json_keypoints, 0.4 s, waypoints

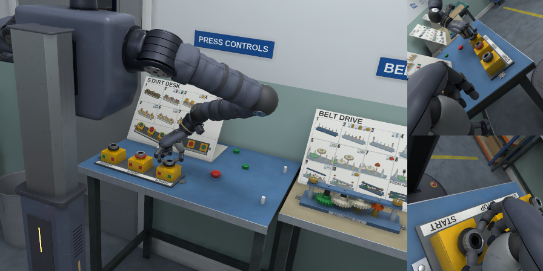R 320 -152 59, 0 0 -100, -54 84 0, 16, tips 17 25 107, 18 67 108, 7 45 63, -10 42 56, -22 42 51. L 398 359 171, -5 -26 -97, 16 95 -26, 19, tips 15 -23 125, 15 -70 125, 6 -43 74, -10 -41 66, -22 -39 59. Camera -843 -676 700, 88 30 -38, 36 -93 8
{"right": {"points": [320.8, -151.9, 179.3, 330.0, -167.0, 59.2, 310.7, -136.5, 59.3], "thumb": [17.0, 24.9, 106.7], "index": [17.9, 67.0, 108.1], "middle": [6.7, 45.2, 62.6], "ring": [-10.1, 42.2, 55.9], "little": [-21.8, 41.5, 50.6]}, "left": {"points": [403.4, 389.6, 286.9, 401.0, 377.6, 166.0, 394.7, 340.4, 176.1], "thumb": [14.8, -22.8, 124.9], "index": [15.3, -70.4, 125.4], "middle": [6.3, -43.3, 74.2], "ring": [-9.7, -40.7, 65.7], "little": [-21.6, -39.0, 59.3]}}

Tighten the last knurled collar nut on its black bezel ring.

{"right": {"points": [321.3, -152.2, 179.1, 322.7, -162.3, 59.1, 319.0, -141.6, 59.2], "thumb": [17.9, 33.4, 103.5], "index": [19.3, 56.9, 103.9], "middle": [6.7, 45.2, 62.5], "ring": [-10.6, 41.8, 56.4], "little": [-21.0, 40.7, 51.2]}, "left": {"points": [403.5, 389.8, 286.7, 401.2, 377.8, 165.7, 394.8, 340.5, 175.9], "thumb": [14.9, -22.9, 125.0], "index": [15.2, -69.8, 125.4], "middle": [6.4, -43.5, 73.4], "ring": [-9.7, -40.5, 65.1], "little": [-21.3, -39.2, 58.6]}}
